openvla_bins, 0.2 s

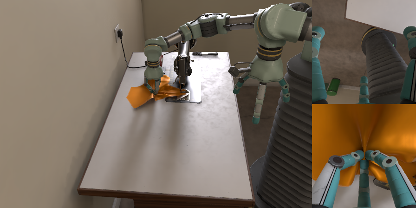R -9 -67 1442, 2 79 61, 99 6 -10, 3, tips 0 -9 148, 7 6 149, -8 5 148. L 300 -6 818, 6 80 60, -62 -44 65, 142, tips 0 82 147, 71 -41 147, -71 -41 147. Camera 829, -6 -80 -60

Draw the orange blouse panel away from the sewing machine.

117 127 128 130 122 136 0 128 130 127 121 124 126 134 125 126 128 128 128 128 128 128 255 128 128 128 128 128 128 128 128 128
